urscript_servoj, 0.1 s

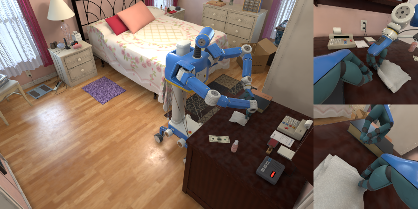R joints 79 25 -80 58 117 -60 -53, 609 47 849, -8 -9 -99, -3 100 -9, 1, tips 15 35 125, 21 51 126, 4 52 126. L joints 67 79 -90 121 25 -15 122, 536 124 906, 0 -72 -70, -100 0 0, 0, tips 14 -39 124, 21 -48 125, 4 -49 125. Torso joints 573. Base. Camera 1011 -1387 2121, -55 51 -66, 69 72 -2
servoj([1.3797, 0.4400, -1.4032, 1.0091, 2.0337, -1.0428, -0.9291]) # right
rq_move(252) # right
set_thumb([0.015, 0.035, 0.125]) # right
set_index([0.021, 0.051, 0.126]) # right
set_middle([0.004, 0.052, 0.126]) # right
servoj([1.1768, 1.3810, -1.5699, 2.1113, 0.4290, -0.2582, 2.1253]) # left
rq_move(255) # left
set_thumb([0.014, -0.039, 0.124]) # left
set_index([0.021, -0.048, 0.125]) # left
set_middle([0.004, -0.049, 0.125]) # left
set_torso([0.573])
set_base([0.000, 0.000, 0.0000])

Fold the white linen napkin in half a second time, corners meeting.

servoj([1.3748, 0.5063, -1.3808, 1.1154, 2.0226, -1.0003, -0.9054]) # right
rq_move(255) # right
set_thumb([0.017, 0.055, 0.118]) # right
set_index([0.019, 0.037, 0.121]) # right
set_middle([0.005, 0.045, 0.123]) # right
servoj([1.1766, 1.3815, -1.5690, 2.1131, 0.4283, -0.2596, 2.1257]) # left
set_thumb([0.014, -0.043, 0.123]) # left
set_index([0.022, -0.050, 0.125]) # left
set_base([0.000, 0.000, 0.0003])
